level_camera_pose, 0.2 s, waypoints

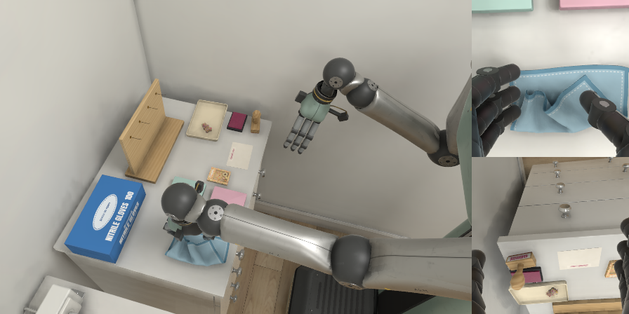R 218 788 683, -24 97 7, -26 0 -97, 126, tips 0 -75 145, 23 74 147, 0 74 147, -23 74 147. L -83 860 377, 3 99 16, 93 3 -36, 58, tips 0 38 145, 23 -37 147, 0 -37 146, -23 -37 147. Camera 1714, 3 81 59, 100 -4 0
R554697421476597507474500403126t500500500i500500500m500500500r500500500 L479715344503599516593503464058t500500500i500500500m500500500r500500500

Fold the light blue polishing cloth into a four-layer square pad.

L479718345504598520592504462068t500506500i500494500m500494500r500494500
